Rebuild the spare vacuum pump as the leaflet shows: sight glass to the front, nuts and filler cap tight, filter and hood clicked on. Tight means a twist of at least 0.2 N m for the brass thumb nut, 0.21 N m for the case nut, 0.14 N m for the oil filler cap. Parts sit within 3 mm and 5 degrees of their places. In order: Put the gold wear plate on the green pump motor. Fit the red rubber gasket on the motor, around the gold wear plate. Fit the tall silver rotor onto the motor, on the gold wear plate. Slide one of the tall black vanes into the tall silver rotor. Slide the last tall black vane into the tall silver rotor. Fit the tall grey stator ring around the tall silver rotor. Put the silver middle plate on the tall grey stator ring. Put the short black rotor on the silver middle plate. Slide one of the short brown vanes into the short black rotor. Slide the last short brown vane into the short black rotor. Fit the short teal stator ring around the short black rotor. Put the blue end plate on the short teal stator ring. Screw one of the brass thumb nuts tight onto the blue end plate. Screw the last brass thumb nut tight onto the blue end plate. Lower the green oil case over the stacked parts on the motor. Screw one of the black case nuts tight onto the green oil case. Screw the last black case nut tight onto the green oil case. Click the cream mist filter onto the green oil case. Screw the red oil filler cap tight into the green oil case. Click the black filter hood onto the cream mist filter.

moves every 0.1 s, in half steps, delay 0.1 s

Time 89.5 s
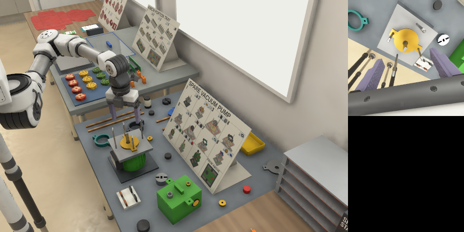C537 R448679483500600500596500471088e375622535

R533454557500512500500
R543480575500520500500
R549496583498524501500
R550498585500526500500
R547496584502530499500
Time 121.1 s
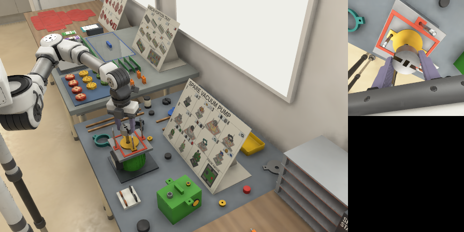C537 R447693481499600501596501470047e376628536

hold
R500500500
hold
hold
hold
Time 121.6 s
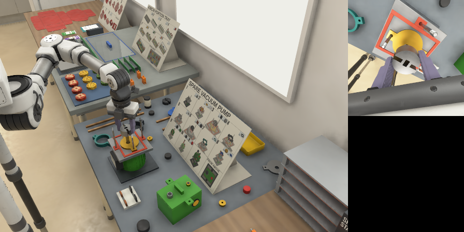C537 R447694481499600501596501470047e376628536

R499498498
hold
hold
R498500501
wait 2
R500500500
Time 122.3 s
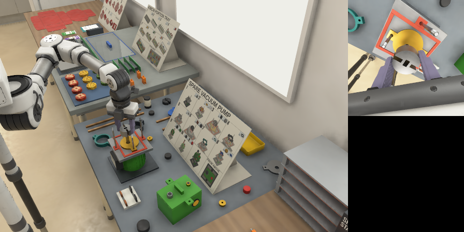C537 R447694481499600501596501470047e376629536

R500502500
hold
R500500500
hold
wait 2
R500502500
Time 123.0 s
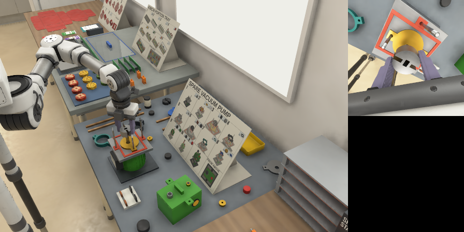C537 R447695481499600501596501470047e376629536

R500506500
R500508497
R500510497
R500512500
R500514500
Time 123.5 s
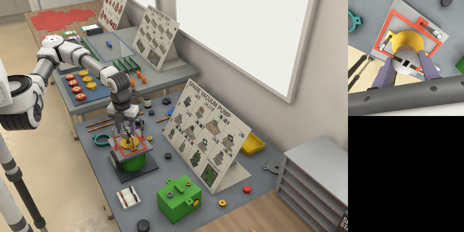C537 R447698481499600501596501470047e377630537

R500516500
R500516500
R500516500
R500516500
R500516500
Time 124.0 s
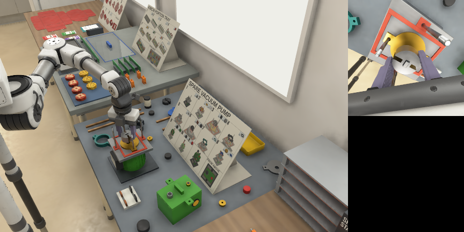C537 R447702481499600501596501470047e377632537

R500514500
R500512500
R500508500
R499506498
R499504498
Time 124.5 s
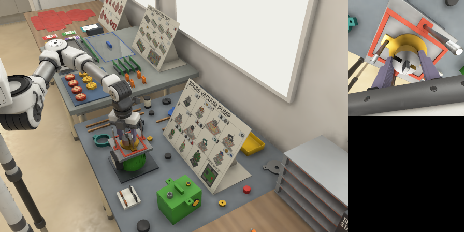C537 R447706481499600501596501470047e378634537

R500502500
R500500500
R500500500
hold
hold
R500502500500500500514
R500502500500500500513
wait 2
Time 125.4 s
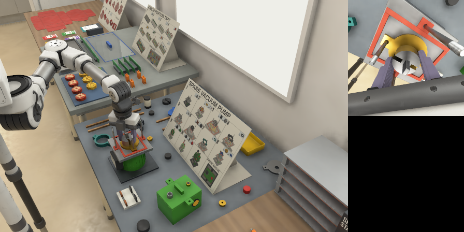C537 R447707481500600500596500470047e377635537

hold
hold
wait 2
R499484498
R499464498
R498440501
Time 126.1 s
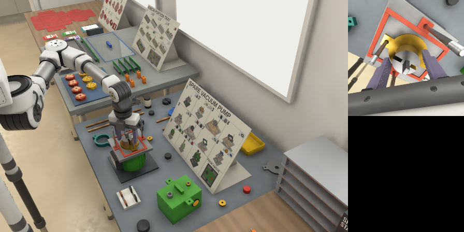C537 R447706481500600500596501470060e378634537

R498422501
R499408498
R500408490500498500500
R504438468498488501500
R509472447498474501500
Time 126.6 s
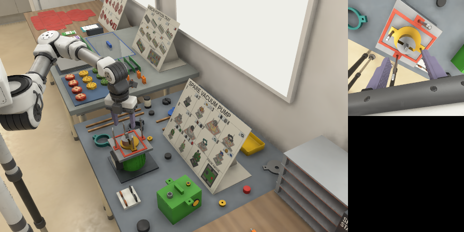C537 R447685480500600501596500471060e375623535

R510496441500468500500
R508506445500466500500
R504510450500464500500
R504510453500464500500
R505510455499466498500e541490488
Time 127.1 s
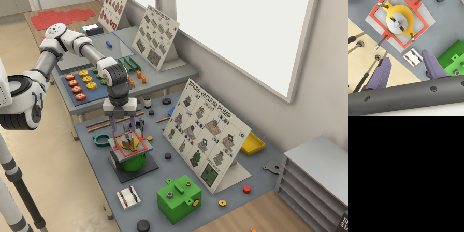C537 R449682466500600501600500499060e387616532

R506508457499466498500e544508493
R504508458498466501500e548522495
R503512456498466501500
R507524451500466500500
R507536448500468500500
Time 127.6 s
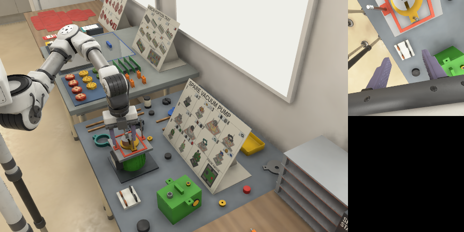C537 R450685454499600500595501531060e400617529

R505560452499478498500
R502584462
R499598478
R500600493
R500594500e524558500
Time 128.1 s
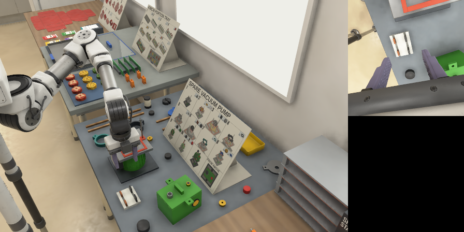C537 R451704443500600500589500546060e415621523

R500586500
R500566500
R500546500
R500522500
R498506501
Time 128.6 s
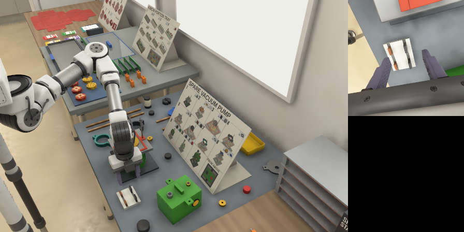C537 R451724443500600500589500546060e421633522

hold
R500500500
R500502500500500500460
R500514500
R499526498
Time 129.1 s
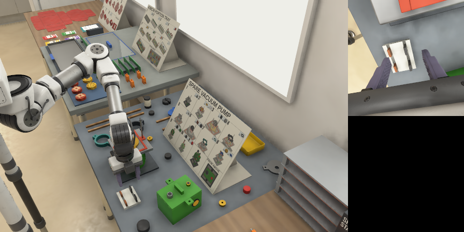C537 R451725443500600500589500546060e421634523

R499530498
R502528499
R500522500
R500516500
R500512500501498502500
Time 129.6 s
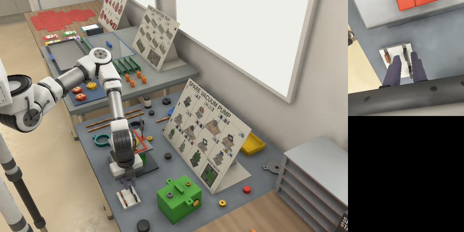C537 R451733443500600500589500546020e423638522

R501510502
R500506503
hold
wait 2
R499500498
hold
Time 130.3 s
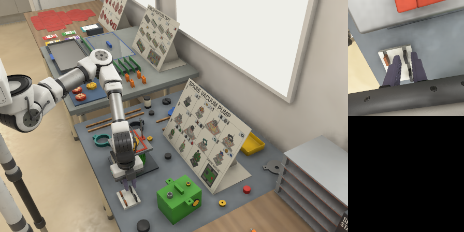C537 R451734443499600500588500547020e423640522

R499502498
hold
hold
hold
R500500500500500500480
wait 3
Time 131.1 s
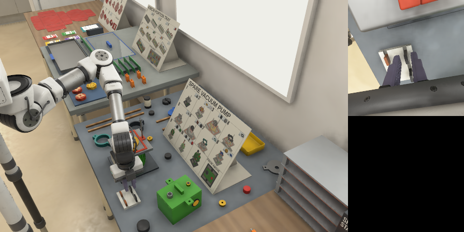C537 R450734443499600500588500547020e423640521

hold
hold
hold
hold
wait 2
R500482500
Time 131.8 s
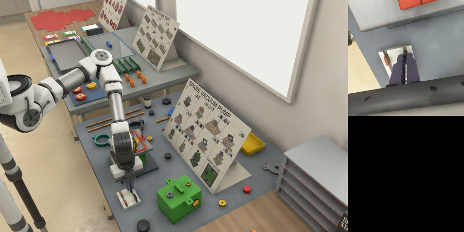C537 R450734443499600500588500547005e423640521

R500462500
R500438500
R500420500
R501408502
R501404502
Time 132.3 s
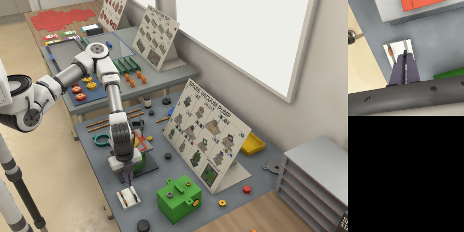C537 R450722443500600500588500547005e421632522

R502402499500500500500
R502402499
R501404504
R499408513
R493426539
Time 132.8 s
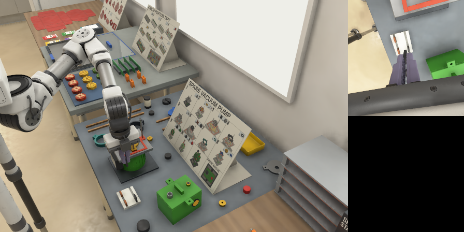C537 R451696443500600500588500547005e413617523

R488446570
R486470591
R487490600
R486498598
R484498595502498499500
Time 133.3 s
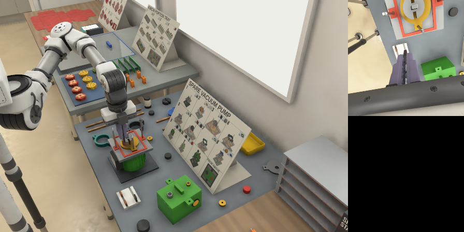C537 R448683462500600500588500547005e390616531

R485500589
R488506580
R493524552e464528508
R499540526
R501542509
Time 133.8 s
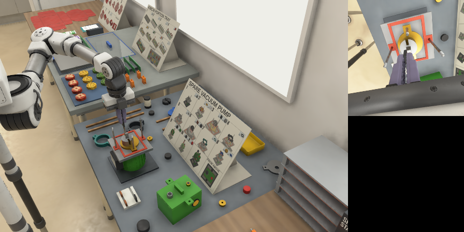C537 R444685484500600500588500547005e370622535

R500536503
R500528500
R500522500
R500512500
hold
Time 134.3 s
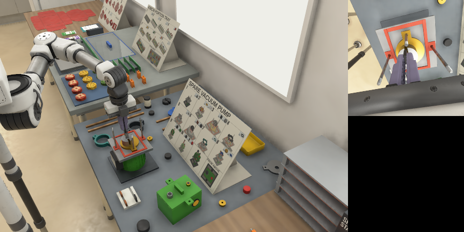C537 R444694485500600500588500547005e371626536

hold
R501504502
R501510502
R501510502
R500510503
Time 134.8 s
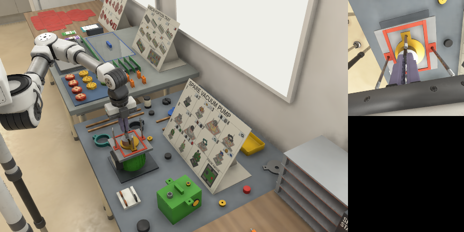C537 R445696485500600500588499547005e371627536

R498508501
R500506500
R500504500
hold
R500502500
